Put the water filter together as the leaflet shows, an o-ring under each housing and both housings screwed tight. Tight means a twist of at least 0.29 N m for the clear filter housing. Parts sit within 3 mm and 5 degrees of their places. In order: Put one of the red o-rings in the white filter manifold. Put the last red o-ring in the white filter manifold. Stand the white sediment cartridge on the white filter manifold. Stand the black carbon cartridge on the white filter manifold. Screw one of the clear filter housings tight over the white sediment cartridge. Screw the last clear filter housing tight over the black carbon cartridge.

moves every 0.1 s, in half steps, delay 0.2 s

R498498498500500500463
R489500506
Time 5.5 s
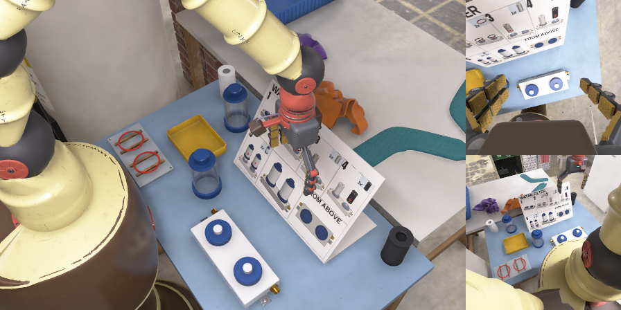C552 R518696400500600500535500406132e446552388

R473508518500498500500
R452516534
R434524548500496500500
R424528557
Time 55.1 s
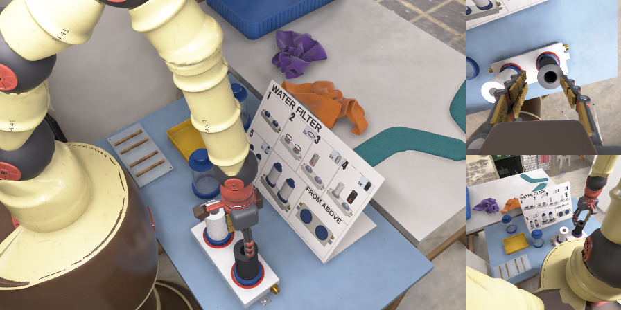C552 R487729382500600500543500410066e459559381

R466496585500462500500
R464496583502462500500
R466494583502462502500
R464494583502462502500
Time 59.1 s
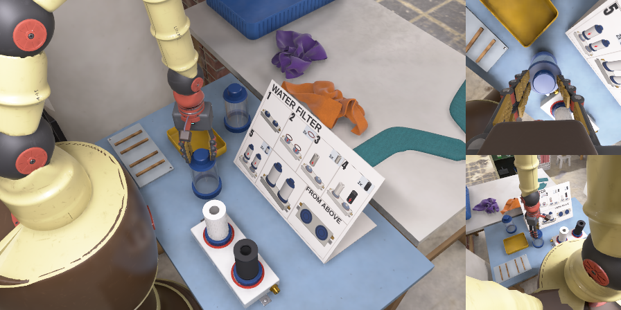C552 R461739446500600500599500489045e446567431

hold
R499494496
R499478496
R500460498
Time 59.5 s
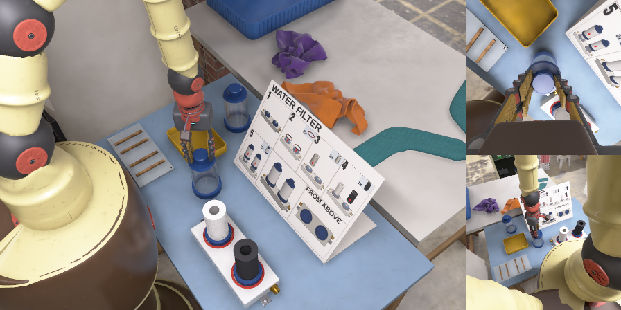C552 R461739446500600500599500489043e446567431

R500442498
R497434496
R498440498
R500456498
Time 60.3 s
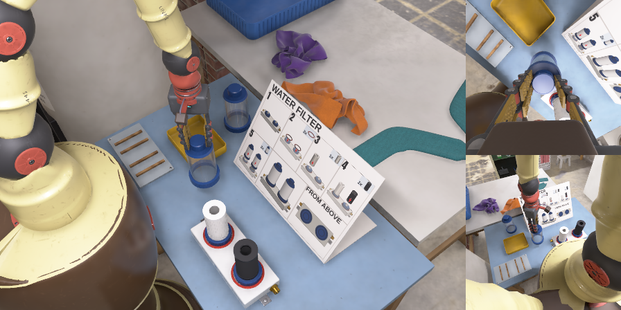C552 R461724446500600500599500489042e437556423

hold
hold
hold
R501496494
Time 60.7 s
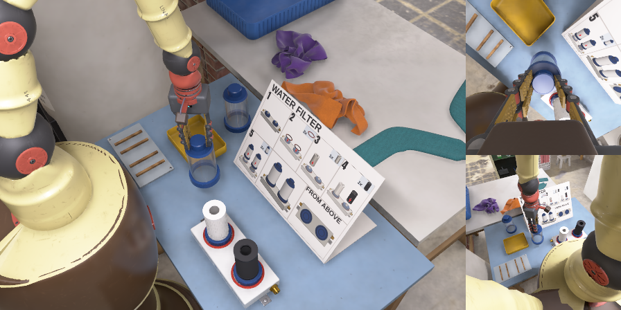C552 R461724446500600500599500489042e437555422

hold
hold
hold
hold
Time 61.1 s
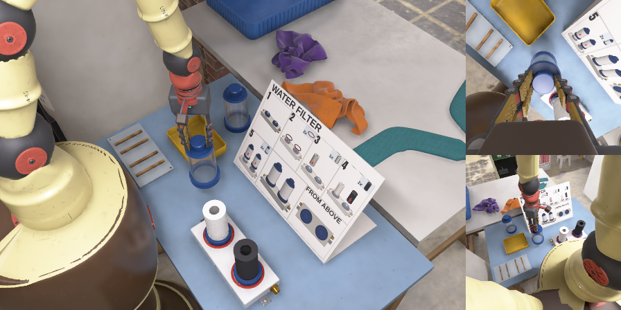C552 R461724445500600500599500489042e437555422

R500488492500492500500
R501478484500484500500
R503466475502476500500
R504460471502470500500
R505454466500464500500
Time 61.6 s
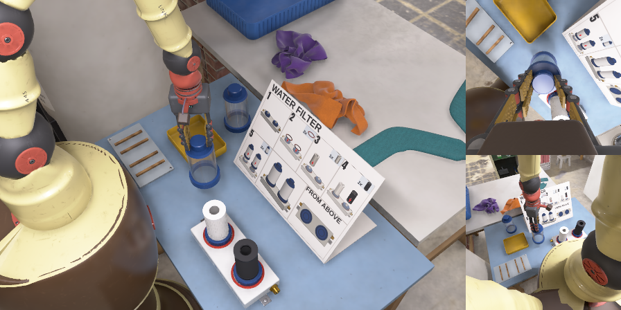C552 R462720442500600500600500502042e435553419

R507452466498460500500
R505452466498460500500
R507452466500460500500
R507450464500460500500
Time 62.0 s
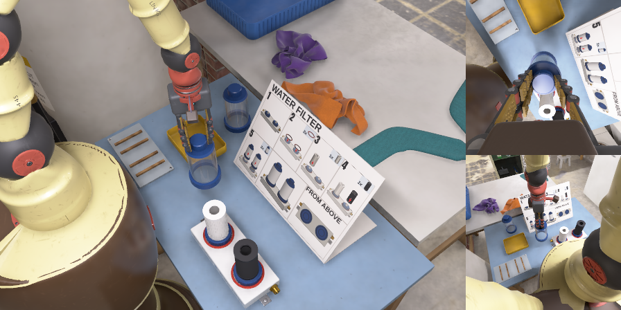C552 R463712437500600500597500525042e430547410

R504450462500460500500
R505450464498460500500
R507452464498460500500
R507452464500460500500
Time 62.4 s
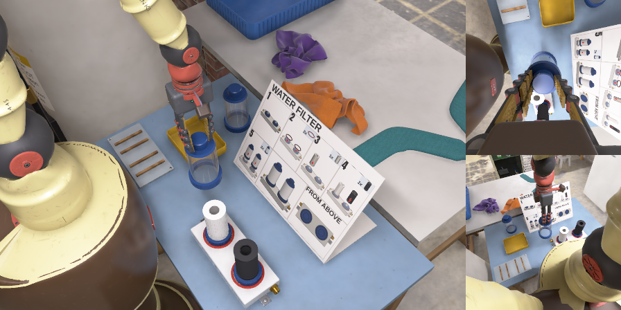C552 R465702430500600500586500552042e423542401

R507454464500460500500
R508458460500462500500
R507468456498462500500
R508478451500460500500
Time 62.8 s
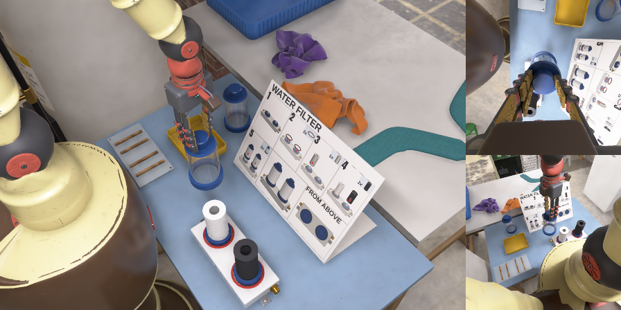C552 R467693422499600501566500576042e416538394

R511486447500460498500
R511490443500460498500
R510492441498460500500
R510492441498460500500
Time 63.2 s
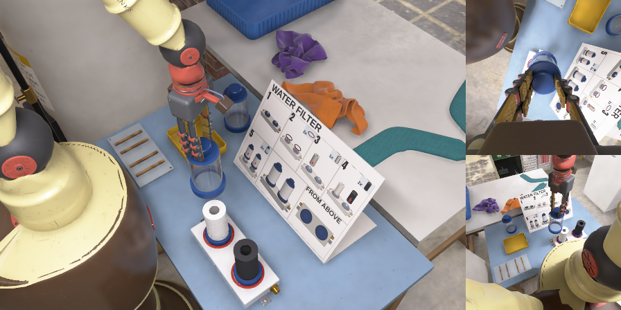C552 R469691413500600501545499589042e413537389

R511496445498460500500
R508508458498460498500
R504522471498464498500
R501538485500474500500
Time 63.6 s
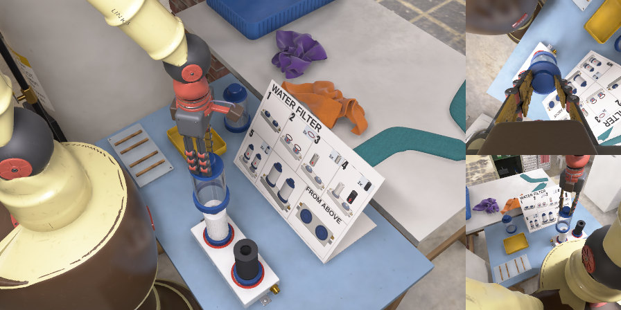C552 R471692402500600500515500599042e413537386

R499550494500484500500
R498560498500492500500
R498564500
R498570498
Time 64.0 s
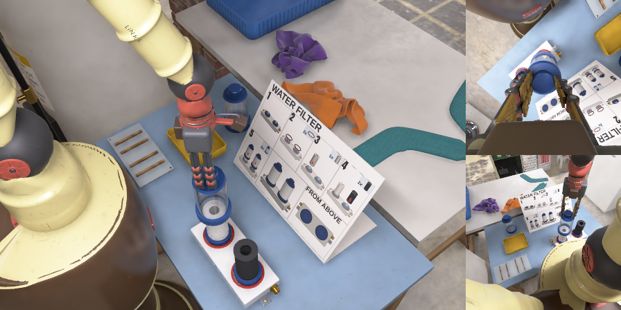C552 R472703401499600500504500600042e424541388

R495572497
R497560496
R498540498
R498518498
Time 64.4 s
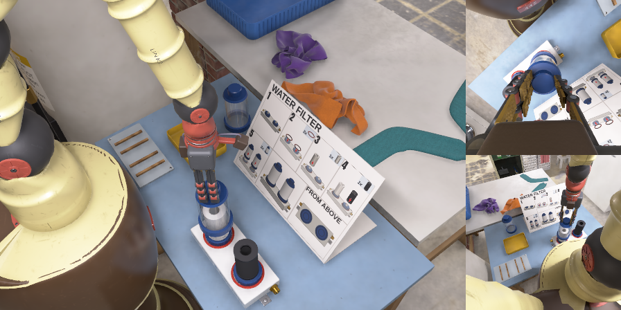C552 R472717401499600500504500600042e439548392

hold
hold
hold
hold
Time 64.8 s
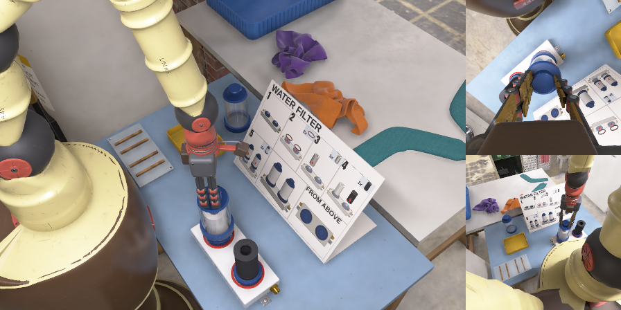C552 R471719401500600500504500600042e441550393

R500498498
hold
R500498498
hold
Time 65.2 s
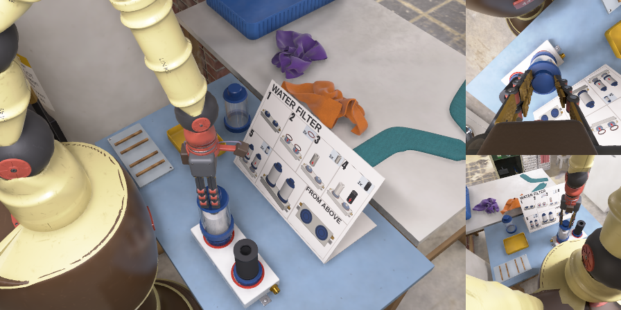C552 R472719401500600500504500600042e441550393

R498498498
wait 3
R500510498
R500524498
R498530498
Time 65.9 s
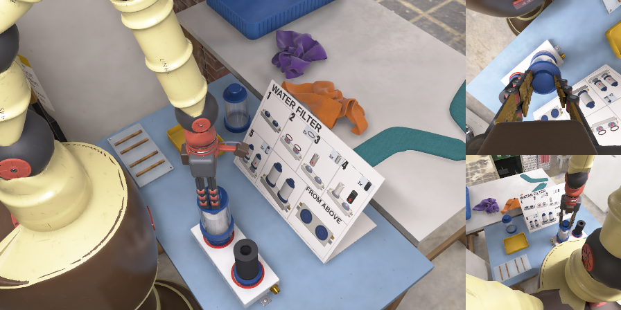C552 R472720401500600500504500600042e443551393

R500524500
R498520498
R498516498502508498500
R498508498500546498500
